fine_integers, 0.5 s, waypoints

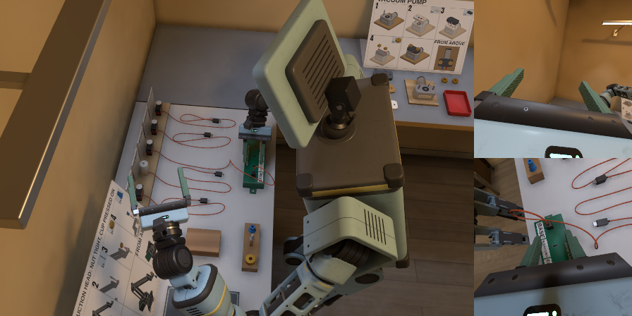R 262 -229 77, 0 65 -76, 99 -8 -6, 46. L 503 145 468, 31 -89 34, -94 -35 -6, 110. Base. Camera 291 833 1462, 2 -61 -79, -100 -7 3
26231,-22923,7705,-18872,-17015,-6370,4591,50272,14481,46790,11260,-8589,16864,11000,0,0,0

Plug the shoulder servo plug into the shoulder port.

30624,-29408,11281,-23754,-13330,-1448,4591,50345,14499,46769,11268,-8581,16859,11000,-10,4,0
